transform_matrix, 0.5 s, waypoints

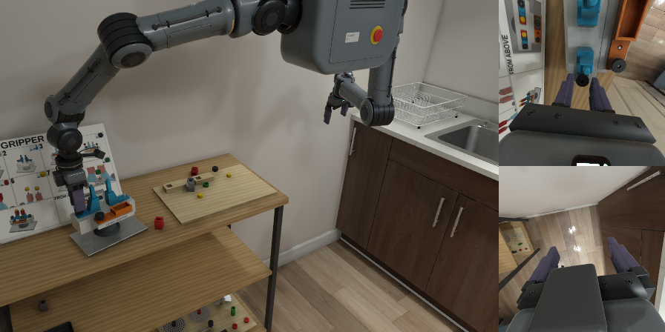R 350 -446 164, 24 -21 -95, -3 -98 21, 94. L 248 711 137, 0 0 -100, -100 -6 0, 32. Base. Camera -788 855 775, 72 -52 -47, -57 -82 4
right matrix: 0.971 -0.025 0.236 0.350 0.024 -0.978 -0.205 -0.446 0.236 0.205 -0.950 0.164; gripper: 0.094
left matrix: 0.065 -0.998 -0.002 0.248 -0.998 -0.065 -0.001 0.711 0.001 0.003 -1.000 0.137; gripper: 0.032
base: 0.000 0.000 0.000

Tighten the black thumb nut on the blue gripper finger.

left matrix: 0.062 -0.998 -0.002 0.247 -0.998 -0.062 -0.001 0.712 0.001 0.002 -1.000 0.128; gripper: 0.024
